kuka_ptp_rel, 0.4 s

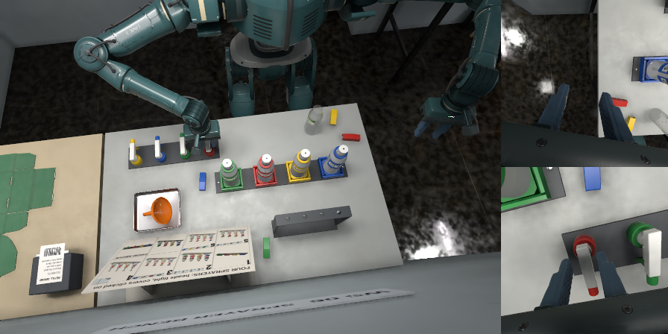R joints 65 73 -96 130 -115 73 61, 303 -279 82, 0 0 -100, 0 -100 0, 32. L joints 105 76 -103 109 -88 83 18, 434 374 254, 14 -4 -99, -26 -97 0, 40. Torso joints 441. Base. Camera 749 -167 1021, -34 3 -94, 13 99 -1

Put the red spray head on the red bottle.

R: PTP_REL {A1 -1.07, A2 -0.54, A3 -0.48, A4 -1.09, A5 -1.12, A6 -1.12, A7 -0.02}
R: GRIP(28.4)
